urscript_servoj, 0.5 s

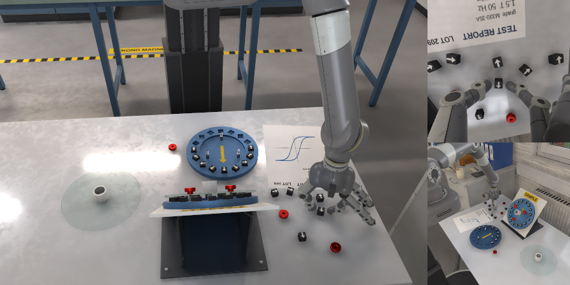R joints -27 81 -7 70 8 34 -61, 635 246 770, 1 3 -100, 43 90 3, 28, tips 0 -27 176, 30 125 157, 0 25 178, -30 125 157. Torso joints 957. Base. Camera 1176 -184 1600, -71 15 -69, 20 98 1
servoj([-0.4742, 1.4097, -0.1227, 1.2138, 0.1332, 0.5949, -1.0669])
rq_move(207)
set_thumb([0.000, -0.027, 0.176])
set_index([0.030, 0.125, 0.157])
set_middle([0.000, 0.025, 0.178])
set_ring([-0.030, 0.125, 0.157])
set_torso([0.957])
set_base([0.000, 0.000, 0.0000])

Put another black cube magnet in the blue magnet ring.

servoj([-0.4710, 1.4175, -0.1197, 1.2090, 0.1348, 0.5859, -1.0670])
rq_move(218)
set_thumb([0.000, -0.023, 0.176])
set_middle([0.000, 0.020, 0.178])
set_ring([-0.030, 0.124, 0.157])
set_base([0.000, 0.000, 0.0003])
